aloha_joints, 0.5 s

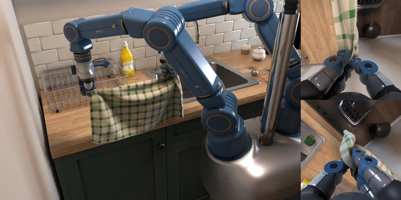R joints -54 42 3 76 -13 80 -71, 335 203 1166, 0 0 -100, -66 75 0, 0, tips 0 -6 117, 18 7 119, -17 8 120. L joints 50 8 9 80 -17 79 -41, 322 545 1166, 0 0 -100, -100 4 0, 0, tips 0 7 117, 17 -9 120, -18 -5 118. Torso joints 192. Camera -603 672 1604, 81 -33 -48, -39 -92 -5
[0.866, 0.147, 0.165, 1.395, -0.294, 1.374, -0.718, 0.00, 0.000, 0.007, 0.117, 0.017, -0.009, 0.120, -0.018, -0.005, 0.118, -0.936, 0.732, 0.056, 1.321, -0.233, 1.388, -1.237, 0.00, 0.000, -0.006, 0.117, 0.018, 0.007, 0.119, -0.017, 0.008, 0.120, 0.192]

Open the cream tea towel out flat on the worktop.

[0.908, 0.239, 0.116, 1.574, -0.305, 1.091, -0.728, 0.00, 0.000, -0.010, 0.104, 0.015, 0.007, 0.111, -0.016, 0.006, 0.111, -0.863, 0.836, 0.118, 1.496, -0.317, 1.126, -1.494, 0.00, 0.000, 0.011, 0.104, 0.015, -0.005, 0.112, -0.015, -0.005, 0.112, 0.192]
